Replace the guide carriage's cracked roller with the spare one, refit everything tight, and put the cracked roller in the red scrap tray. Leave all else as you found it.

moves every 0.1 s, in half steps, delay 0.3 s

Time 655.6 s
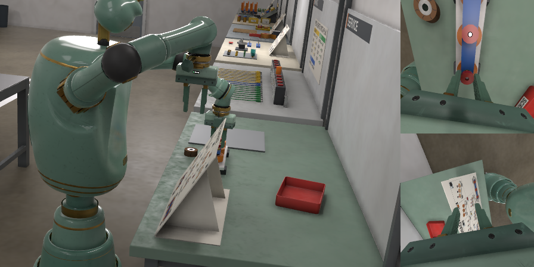C518 R504603625501600500401501512036e460562569 L532670756501600500588500453029e486598809

L498498495500620500500
L497498497500620500500e500508500
L497498497500620500500
L497498497500620500500
L496498498500620500500
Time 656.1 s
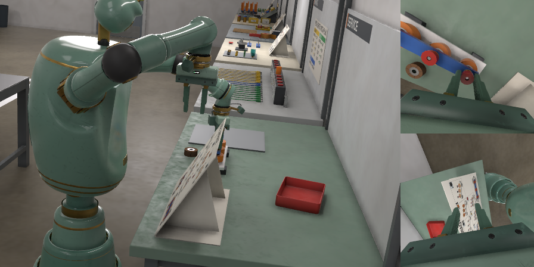C518 R504603625501600500401501512036e460562569 L532671756500600500498500400029e485602809

L498498499500620500500
L498498499500612500500
L498498499500568500500
L498498499500524500500
hold
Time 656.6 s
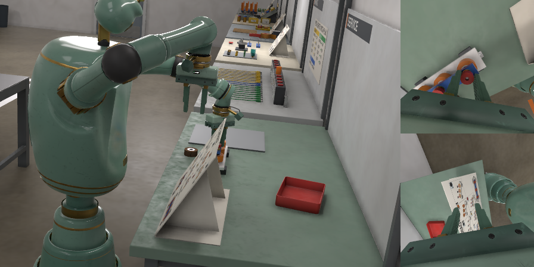C518 R504603625501600501401501512036e460562569 L532671756500600500410500456029e484606810

hold
L497498501500450500515e503488499
L497498501500402500510
L500498500500386500500
L500500500500382500500
